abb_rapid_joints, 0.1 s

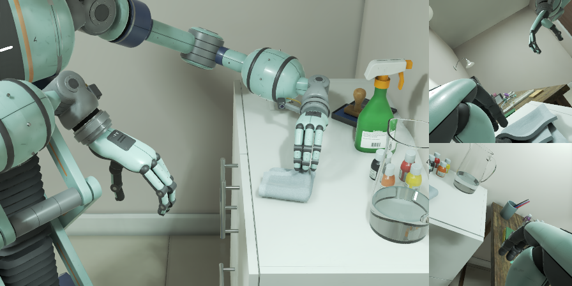R joints 89 24 -90 126 -133 81 -100, 453 40 139, 8 4 -100, 90 42 9, 76, tips 15 2 124, 21 92 126, 4 92 125, -12 93 121. L joints 4 61 -3 77 142 -66 -91, 499 425 44, 36 -57 -74, -41 62 -67, 17, tips 15 -32 124, 21 -63 125, 4 -66 125, -12 -65 121. Torso joints 341. Camera 1137 -483 765, -60 61 -52, 71 70 0
T_ROB_R: MoveAbsJ [89.2,24.0,-89.6,125.6,-132.8,81.2,-100.4], vmax, fine, tool0;
T_ROB_R: g_MoveTo 75.7;
T_ROB_R: Set_thumb [15.0,1.6,124.1];
T_ROB_R: Set_index [21.0,92.3,125.6];
T_ROB_R: Set_middle [4.1,92.2,125.1];
T_ROB_R: Set_ring [-12.4,92.9,121.3];
T_ROB_L: MoveAbsJ [4.1,60.8,-2.8,77.3,141.8,-66.5,-90.6], vmax, fine, tool0;
T_ROB_L: g_MoveTo 17.4;
T_ROB_L: Set_thumb [15.0,-31.6,123.8];
T_ROB_L: Set_index [21.2,-62.6,124.7];
T_ROB_L: Set_middle [4.1,-65.6,124.8];
T_ROB_L: Set_ring [-12.2,-64.7,121.4];
Set_torso [340.6];

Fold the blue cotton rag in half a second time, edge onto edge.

T_ROB_R: Set_thumb [15.1,1.8,124.1];
T_ROB_R: Set_index [21.0,92.5,125.6];
T_ROB_R: Set_middle [4.1,91.9,125.1];
T_ROB_R: Set_ring [-12.4,93.1,121.3];
T_ROB_L: MoveAbsJ [4.8,60.2,-3.4,78.0,141.0,-65.5,-90.0], vmax, fine, tool0;
T_ROB_L: g_MoveTo 19.9;
T_ROB_L: Set_thumb [15.1,-29.1,123.9];
T_ROB_L: Set_index [21.2,-64.3,124.9];
T_ROB_L: Set_middle [4.1,-64.7,124.8];
T_ROB_L: Set_ring [-12.2,-64.6,121.4];
